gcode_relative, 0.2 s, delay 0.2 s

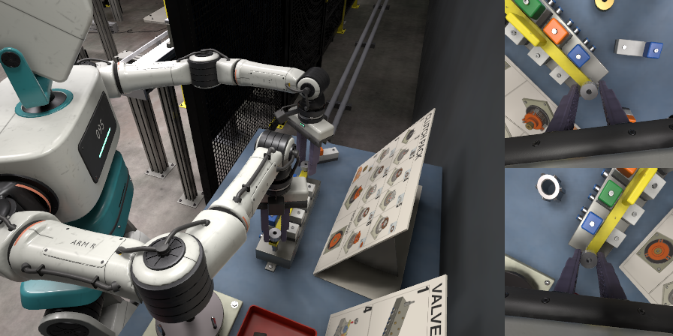R 491 -113 949, 0 0 -100, 100 -8 0, 29. L 613 113 949, 0 0 -100, -46 89 0, 37. Base. Camera 422 -597 1606, 4 74 -67, 99 -9 -4

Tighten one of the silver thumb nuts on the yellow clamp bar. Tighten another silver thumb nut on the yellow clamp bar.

T1 G91 G1 X0.0 Y0.0 Z0.0 A0.0 B0.0 C0.0 S0.0
T2 G91 G1 X0.2 Y0.0 Z0.7 A0.0 B0.1 C25.2 S37.5
